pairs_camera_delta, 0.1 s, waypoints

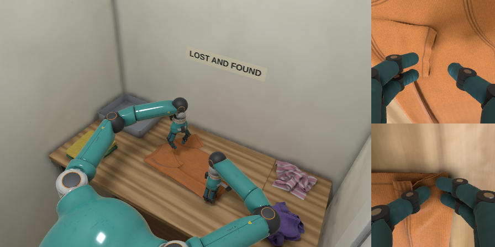R 119 330 1297, -4 78 63, -58 50 -65, 9, tips 0 -12 144, 12 11 146, -12 16 147. L -35 99 1446, -4 78 63, 87 -28 41, 35, tips 0 27 146, 12 -25 147, -12 -25 147. Base. Camera 1885, 4 -78 -63

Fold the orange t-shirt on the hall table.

R: position x=-1 y=+3 z=+1 rotation rx=-0.2 ry=+0.0 rz=+0.0 grip=+14 thumb thumb_x=+0 thumb_y=-9 thumb_z=+3 index index_x=+0 index_y=+7 index_z=+2 middle middle_x=+0 middle_y=+7 middle_z=+2 | L: position x=+0 y=+0 z=+1 grip=-1 thumb thumb_x=+0 thumb_y=-1 thumb_z=+0 index index_x=+0 index_y=+0 index_z=+0 middle middle_x=+0 middle_y=+1 middle_z=+0 | base forward=+0 left=+0 turn_left=+0.0
